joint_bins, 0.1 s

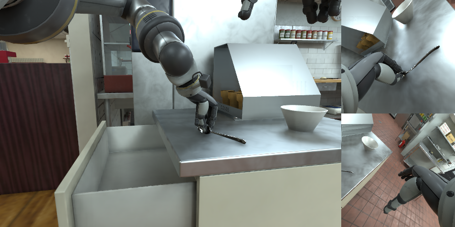R joints 110 20 -73 123 -117 110 -86, 510 27 1101, 0 0 -100, 100 0 0, 81, tips 13 -10 103, 18 89 104, 3 89 105, -11 90 102, -24 88 86. L joints -46 122 32 134 37 -71 123, 508 281 883, 0 0 -100, -85 -53 0, 0, tips 12 -35 103, 18 -44 105, 3 -45 104, -10 -41 103, -23 -42 92. Torso joints 204. Camera 324 -218 1028, 17 97 -19, 98 -18 -1

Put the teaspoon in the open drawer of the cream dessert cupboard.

128 128 128 128 128 128 128 255 128 128 128 128 128 128 128 128 128 128 128 128 128 128 128 135 125 127 131 133 126 123 1 128 129 129 128 128 128 128 128 128 128 128 128 128 128 128 128
